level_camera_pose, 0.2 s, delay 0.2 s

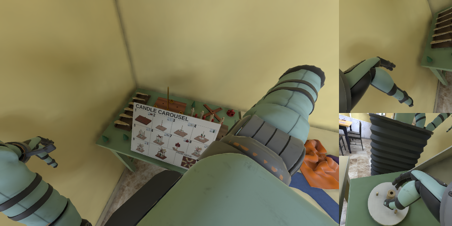R 334 623 182, 21 86 -46, -91 0 -42, 42, tips 13 13 104, 20 67 105, 6 67 105. L -400 403 142, 0 100 0, 66 0 -75, 81, tips 13 10 103, 18 -89 104, 3 -90 105. Base. Head -41 49. Camera 667, 2 77 64, 100 -2 0
R583656296521586454409500458042t500500500i500500500m500500500 L400601286500600500566500425081t500500500i500500500m500500500 B500500500 E500500

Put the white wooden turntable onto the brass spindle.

R583660295521587454409500458027t500507500i500492500m500492500
